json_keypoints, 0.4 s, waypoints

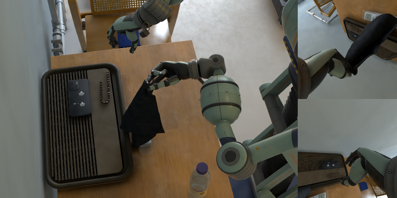R 617 -213 351, 7 8 -99, 81 -58 1, 47, tips 15 16 124, 24 78 125, 6 78 125, -10 40 66. L 553 -64 318, 89 45 -1, -42 83 38, 0, tips 15 -39 125, 24 -50 125, 7 -49 126, -10 -43 56. Camera 691 818 1578, -8 -55 -83, -99 15 0
{"right": {"points": [608.9, -223.5, 470.7, 590.1, -194.0, 351.1, 644.6, -232.8, 351.7], "thumb": [15.1, 15.9, 124.3], "index": [23.5, 77.7, 125.3], "middle": [6.3, 77.9, 125.1], "ring": [-10.1, 40.2, 66.1]}, "left": {"points": [446.2, -118.3, 319.7, 549.0, -55.5, 322.0, 557.3, -72.1, 314.3], "thumb": [14.7, -39.3, 125.4], "index": [24.5, -49.6, 125.0], "middle": [6.7, -49.1, 126.5], "ring": [-9.8, -42.6, 55.7]}}

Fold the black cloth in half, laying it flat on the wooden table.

{"right": {"points": [601.9, -285.4, 447.3, 579.9, -243.4, 332.1, 641.1, -270.6, 330.0], "thumb": [15.1, 16.0, 124.3], "index": [23.5, 77.6, 125.2], "middle": [6.3, 77.7, 125.1], "ring": [-10.1, 40.6, 66.6]}, "left": {"points": [431.0, -100.6, 352.9, 543.1, -57.5, 345.3, 547.4, -74.8, 336.3], "thumb": [19.8, -78.5, 104.7], "index": [19.3, -34.1, 116.7], "middle": [3.6, -29.8, 114.6], "ring": [-9.8, -42.7, 55.6]}}
